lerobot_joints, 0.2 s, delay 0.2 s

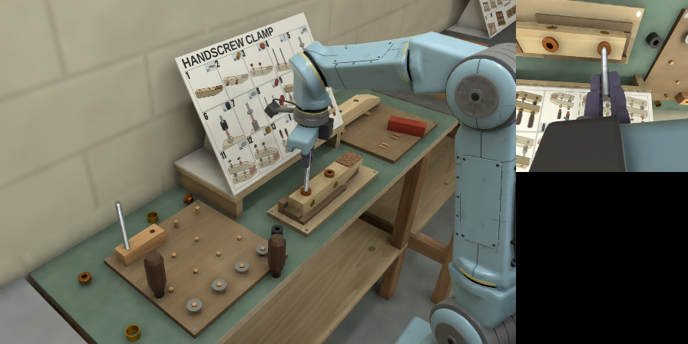R joints 18 8 9 103 -25 83 131, 464 -67 141, 0 0 -100, -29 96 0, 9. Torso joints 300. Base. Camera 14 614 665, 54 -62 -57, -76 -65 0
{"j1.pos": 17.6, "j2.pos": 7.7, "j3.pos": 9.3, "j4.pos": 102.5, "j5.pos": -25.2, "j6.pos": 82.9, "j7.pos": 131.1, "grip.pos": 12, "t1.pos": 300.1, "forward.pos": 0.0, "left.pos": 0.0, "turn_left.pos": 0.0}

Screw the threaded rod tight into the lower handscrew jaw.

{"j1.pos": 16.5, "j2.pos": 7.6, "j3.pos": 7.9, "j4.pos": 102.6, "j5.pos": -24.8, "j6.pos": 83.2, "j7.pos": 144.0, "grip.pos": 0, "t1.pos": 300.1, "forward.pos": 0.0, "left.pos": 0.0, "turn_left.pos": 0.0}
